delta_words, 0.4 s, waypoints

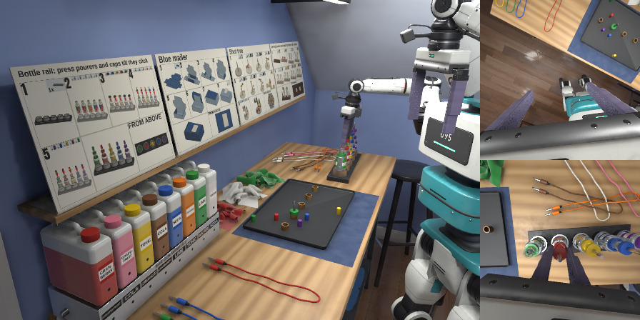R 499 498 1657, -7 100 5, 61 0 79, 30. L 456 210 855, 0 100 0, -12 0 99, 128. Base. Camera 1548, 0 34 94, 100 0 0

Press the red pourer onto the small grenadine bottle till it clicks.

R down 11 near 1 open 16 L away 1 B500500500
